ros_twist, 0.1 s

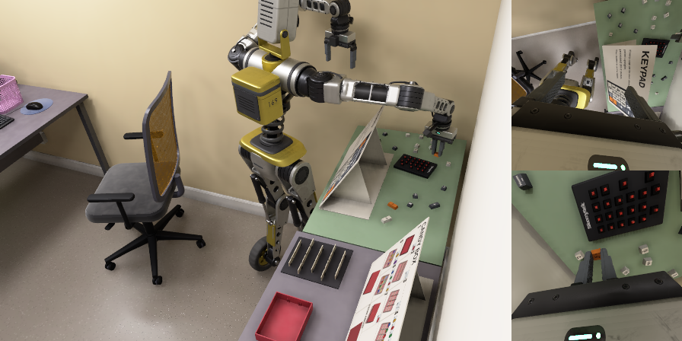R 417 -496 60, 0 0 -100, -13 99 0, 15. L 260 -131 422, 0 0 -100, 0 -100 0, 110. Base. Camera -1010 -1199 1197, 47 64 -61, 74 -66 -12

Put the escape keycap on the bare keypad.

right_twist: {linear: {x: -0.042, y: 0.011, z: -0.004}, angular: {x: 0.00, y: 0.00, z: -1.81}}
right_gripper: {position: 0.012}
left_twist: {linear: {x: 0.000, y: 0.000, z: 0.000}, angular: {x: 0.00, y: 0.00, z: 0.00}}
left_gripper: {position: 0.110}
cmd_vel: {linear: {x: 0.000, y: 0.000}, angular: {z: 0.00}}
